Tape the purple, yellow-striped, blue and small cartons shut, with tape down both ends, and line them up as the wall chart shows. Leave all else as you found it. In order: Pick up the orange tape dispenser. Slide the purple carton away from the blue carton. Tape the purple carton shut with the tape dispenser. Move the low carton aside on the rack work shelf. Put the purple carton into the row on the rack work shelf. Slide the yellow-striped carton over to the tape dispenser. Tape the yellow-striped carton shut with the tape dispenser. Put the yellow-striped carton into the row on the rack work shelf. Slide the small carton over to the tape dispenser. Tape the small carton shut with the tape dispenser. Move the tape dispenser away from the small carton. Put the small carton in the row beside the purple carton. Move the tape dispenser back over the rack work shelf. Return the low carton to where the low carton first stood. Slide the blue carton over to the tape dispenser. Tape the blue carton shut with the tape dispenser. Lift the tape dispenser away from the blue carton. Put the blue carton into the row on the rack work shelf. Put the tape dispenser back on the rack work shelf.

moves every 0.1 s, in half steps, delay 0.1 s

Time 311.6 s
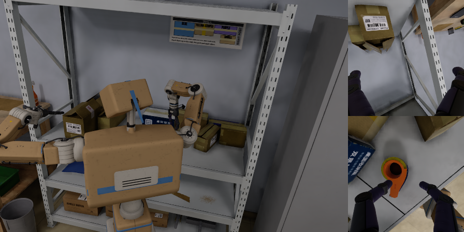C525 R516701630507599508550504414060t500461646i500538646e544623583 L325663581479527594403480484126t500600627i500399629e324659465

hold
R509488449e529480478
R516478399e561466456
R518474381e564464448
R518476385e553472451
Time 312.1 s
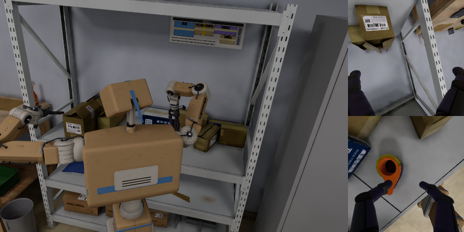C525 R517699620507599509550504414060t500461646i500538646e551619578 L324664582479527594403480484126t500600627i500399629e324659465

R513480403
R511484421
R509486435
R507488447
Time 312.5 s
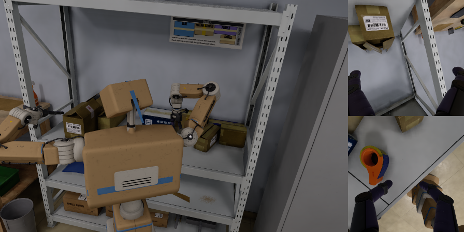C525 R520695599507599510550505414060t500461646i500538646e562615569 L325663581479527594403480484126t500600627i500399629e324659465

R505492462
R503494476
hold
hold
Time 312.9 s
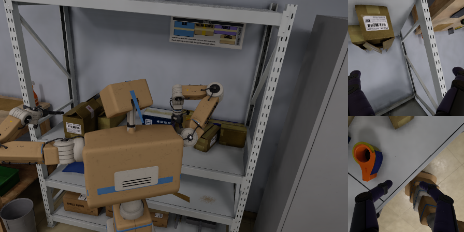C525 R521694591507599509550504414060t500461646i500538646e565614566 L325663581479527594403480484126t500600627i500399629e324659465

hold
B500500497
B500500487
B500500473
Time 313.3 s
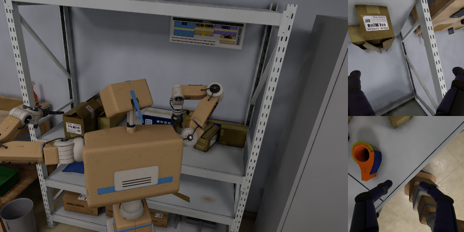C525 R521694591507599508550504413060t500461646i500538646e565614565 L325663582479527594403480485126t500600627i500399629e324659465

B500501459
B500501447
B500501436
B499501431
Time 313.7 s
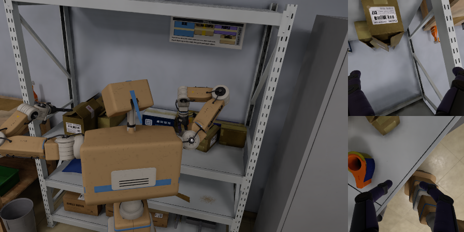C525 R534694582508599507538504407060t500461646i500538646e575614548 L338664600492527596402480498126t500600627i500399629e321659488

B499501426
R503498496 B500501427
B500501428
B500501434
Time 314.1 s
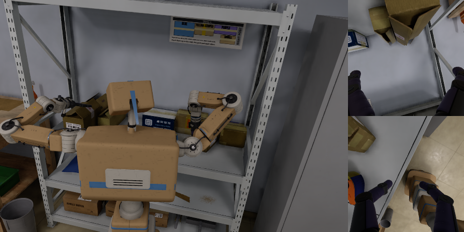C525 R549694567509599506519504402060t500461646i500538646e583614529 L360663622511527596404480517126t500600627i500399629e322659512

B500500443
B500500454
B500500468
B500500482
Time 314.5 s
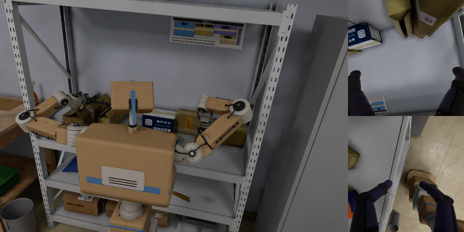C525 R561694551510599504502504400060t500461646i500538646e587614508 L384663638527527592408480533126t500600627i500399629e327659536

hold
hold
hold
hold
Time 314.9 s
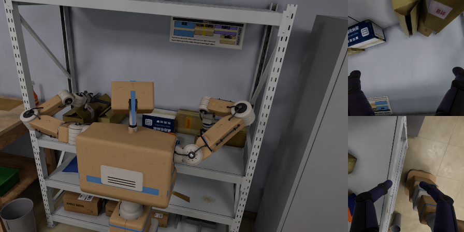C525 R562694548510599504499504400060t500461646i500538646e588614504 L388663640530527591409480536126t500600627i500399629e329659540

hold
R507516539501478494500t500505500i500495500
R511534584501454490500
R510540606504446488500t500505500i500495500
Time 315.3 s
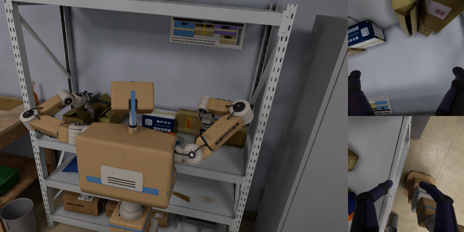C525 R563696554513599505510503401056t500463646i500536646e586614507 L388663640530527592409480536126t500600627i500399629e329659540

R506536606506444487500t500505500i500495500e464510572
R506534604508442487500t500505500i500495500e463512566
R508534604510444487500t500505500i500495500e469522562
R508532600510448487500t500505500i500495500e480538558
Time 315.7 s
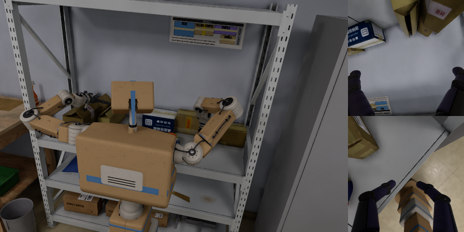C525 R565704577518598513549503413044t500470646i500530646e579617523 L388664640530527592409480536126t500600627i500399629e329659540

R507528596510450487500t500505500i500495500e482540554
R507524584508456489500t500505500i500495500e488540543
R507520570507462491500t500505500i500495500e491538535
R505516553507470493500t500505500i500495500e494534527
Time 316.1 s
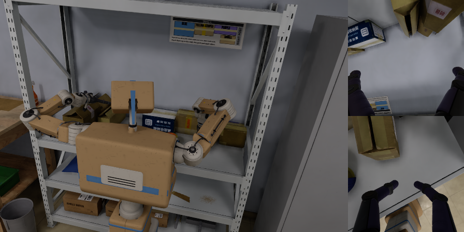C525 R566711597519595523575500434032t500476646i500525646e574624534 L388664640530527591409480536126t500600627i500399629e329659540

R504510541505476495500t500505500i500495500e497530522
R504506527505484497500t500505500i500495500
R504506517502490498500t500505500i500495500
Rt500505500i500495500
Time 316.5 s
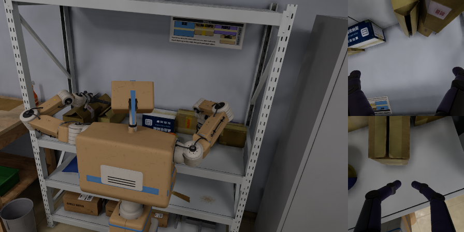C525 R567713606518594528585499447019t500483646i500518646e573630539 L388663640530527592409480536126t500600627i500399629e329659540

R500498500502498500500t500505500i500495500
Rt500505500i500495500
Ri500495500
R503498496t500501500i500499500
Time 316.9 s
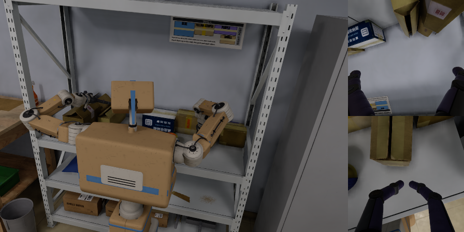C525 R566713607518594529586500448009t500488646i500514646e573631539 L388663640530527592409480536126t500600627i500399629e329659540

Rt500506497i500491496
R505514507t500503499i500496499
R511540526t500508497i500489496
R515556538t500510496i500484493
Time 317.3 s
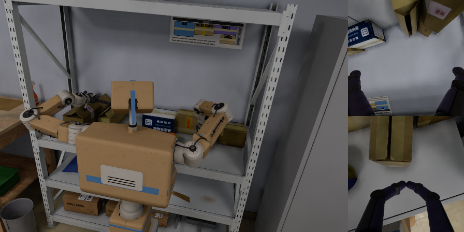C525 R567716608518594529586500448000t500492644i500508645e573631539 L388663640530527592409480536126t500600627i500399629e329659540

R515552540t500497502i500503502
R512538534e480548530
R509516525
R507504521
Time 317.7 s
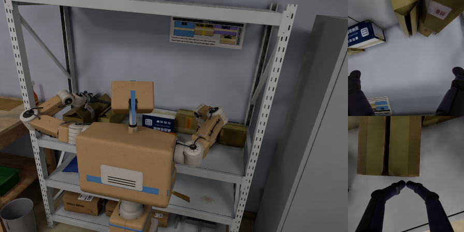C525 R569726617518594528585499448001t500491646i500509646e569641546 L388664640530527591409480536126t500600627i500399629e329659540

R505498521t500499500
R504498515
hold
Rt500496501
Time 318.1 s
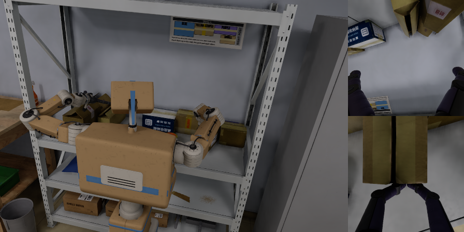C525 R570726620518594528586499448001t500492645i500510647e565643549 L388663640530527592409480536126t500600627i500399629e329659540

hold
Rt500495502
R498492488t500481502i500512500
R489486464t500468501i500524500
R480470441t500466499i500526500
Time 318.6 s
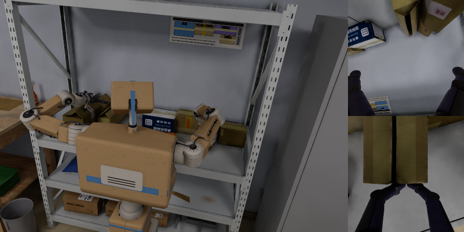C525 R570726620518594529586499448008t500487646i500512647e566643548 L388664640530527591409480536126t500600627i500399629e329659540

R478446426t500483499i500519500
R480430425t500497500
R482426427
R485430431t500503500
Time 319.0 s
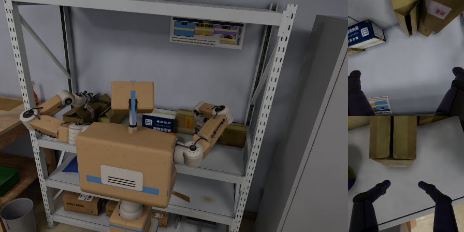C525 R565714604518593530586500448061t500459646i500537647e577631537 L388663640530527592409480536126t500600627i500399629e329659540

R490438440e505452464
R491448450t500501500e496452469
R492456458
R496470469
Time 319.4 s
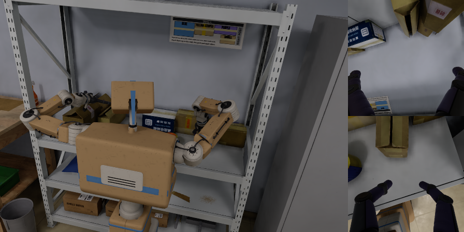C525 R562702593518594530586500448060t500461646i500538647e579622529 L388663640530527591409480536126t500600627i500399629e329659540

R499480480
R498488488e490486497
hold
R501496496
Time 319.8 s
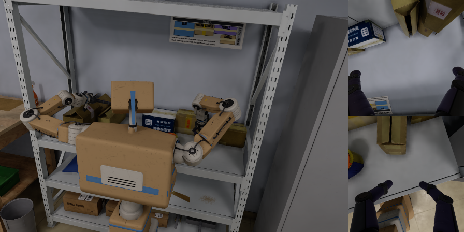C525 R561699590518594529585500448060t500461646i500538647e579620527 L388664640530527591409480536126t500600627i500399629e329659540

hold
hold
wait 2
R503498496
R505498497
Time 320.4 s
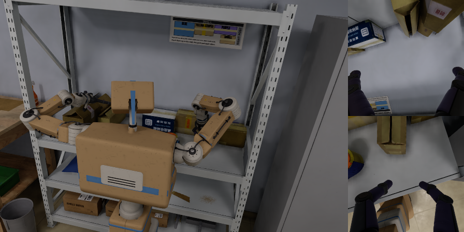C525 R561698589518594529585500448060t500461646i500538647e578620527 L388663640530527591409480536126t500600627i500399629e329659540

hold
hold
hold
R507540521505500497500t500505500i500495500
R514582544507500495500
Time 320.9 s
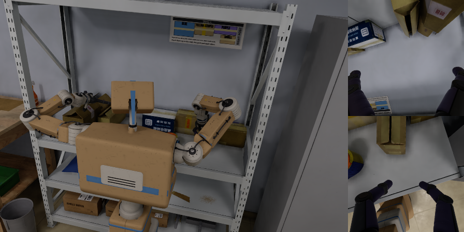C525 R562698589518594529585500448060t500461646i500538647e578620526 L388663640530527592409480536126t500600627i500399629e329659540

R519600555509500495500t500505500i500495500
R519596555511500495500t500505500i500495500e497574550
R517584551511500495500t500505500i500495500e496574544
R516572549509500495500t500505500i500495500
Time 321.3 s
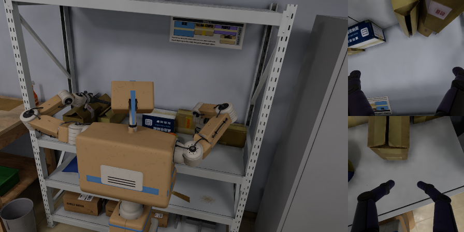C525 R565717601522592533585499448049t500467646i500532647e577632536 L388664640530527591409480536126t500600627i500399629e329659540

R514558548t500505500i500495500e485560534
R514550548t500505500i500495500e484558530
R512538544t500505500i500495500
R511524536t500505500i500495500
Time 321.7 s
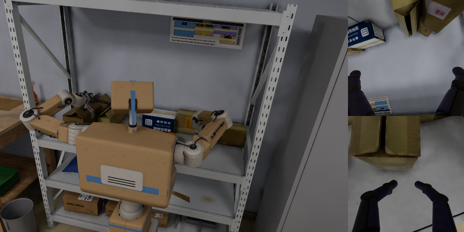C525 R568731612524590536585499448036t500474646i500527647e574644544 L388664640530527592409480536126t500600627i500399629e329659540

R506512527t500505500i500495500
R503504523t500505500i500495500
R503498519t500505500i500495500
R504498517t500505500i500495500
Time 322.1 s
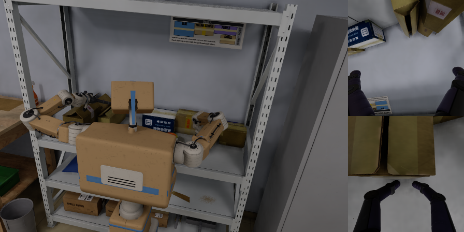C525 R569735619524590536585499448025t500480646i500521647e570649547 L388663640530527592409480536126t500600627i500399629e329659540

R504496513t500504501i500495500
Rt500503501i500494500
Rt500502501i500494500
R502496502t500498501i500498500
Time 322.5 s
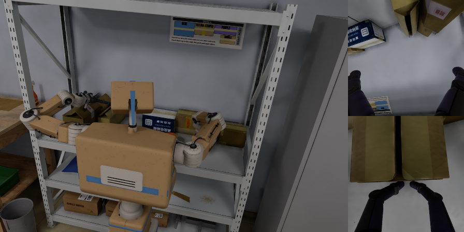C525 R569735621523590536585499448009t500489645i500515647e568649548 L388663640530527592409480536126t500600627i500399629e329659540

Rt500504499i500490496
R500496500t500509496i500483492
R494494485t500511495i500481491
R486492468t500495502i500503502
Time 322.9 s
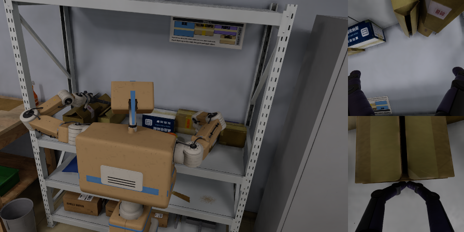C525 R569735621524590536585499448000t500494644i500507645e568649548 L388664640530527591409480536126t500600627i500399629e329659540

R483490459
R485492460
R491494475
hold
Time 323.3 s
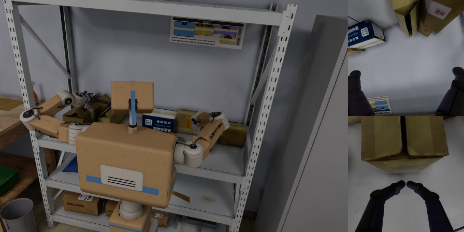C525 R566734614524590537585499448002t500490646i500509646e573647545 L388663640530527592409480536126t500600627i500399629e329659540

hold
hold
R494464471t500493500i500507500
R487428448t500482500i500518500
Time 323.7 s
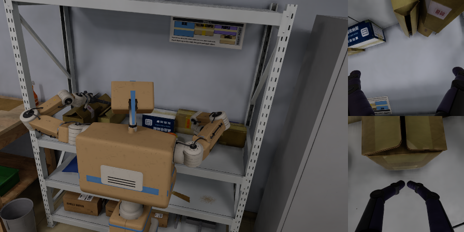C525 R566733613524590537585499448003t500490646i500510646e573647545 L388664640530527591409480536126t500600627i500399629e329659540

R486410438t500473500i500527500
R484412437
R486418442e509442465
R487424446e499436466
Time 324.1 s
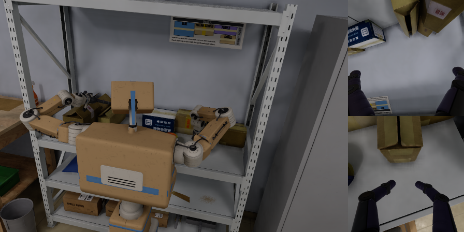C525 R562717602523590538585500448051t500465646i500532647e578636538 L388663640530527592409480536126t500600627i500399629e329659540

R489432450e492436467
R490442458e488444468
R492452467e489456474
R496464473e495472481
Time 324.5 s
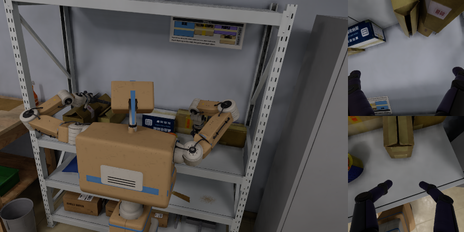C525 R560703592523590538585500448060t500461646i500538647e578623530 L388664640530527591409480536126t500600627i500399629e329659540

R497476481e496482487
R498484488e493486491
Re494490497
hold
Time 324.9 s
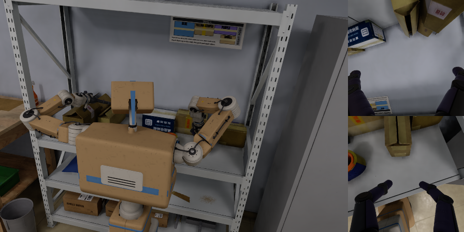C525 R559698588523590537585499448060t500461646i500538647e577618526 L388664640530527591409480536126t500600627i500399629e329659540

hold
R503498496
hold
hold
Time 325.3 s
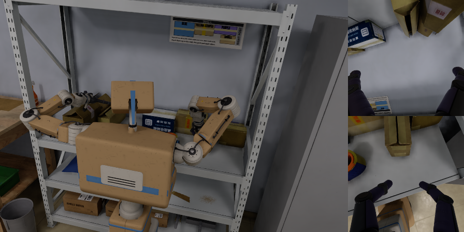C525 R559697588524590537585499448060t500461646i500538647e577617526 L388664640530527591409480536126t500600627i500399629e329659540

hold
hold
hold
hold
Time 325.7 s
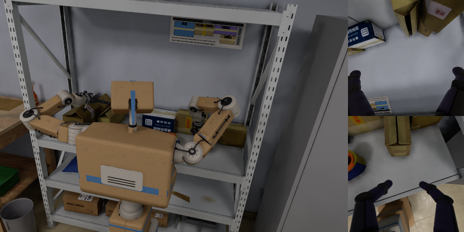C525 R559697588524590537585499448060t500461646i500538647e577617526 L388663640530527591409480536126t500600627i500399629e329659540

hold
